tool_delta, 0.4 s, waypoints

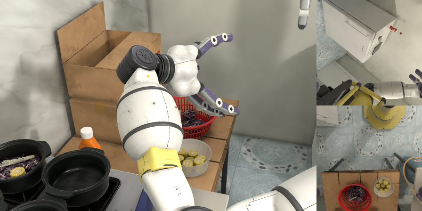R 477 399 1180, 0 100 0, -33 0 -94, 202, tips 29 -117 235, 29 116 235, -29 116 235, -29 -116 235. L 181 561 1065, 77 38 51, -3 -78 62, 202, tips 29 117 235, 29 -117 234, -29 -117 234, -29 117 234. Camera 1039, -3 53 85, 100 5 0

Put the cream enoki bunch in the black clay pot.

R500500500500500500500 L573542611524505545500
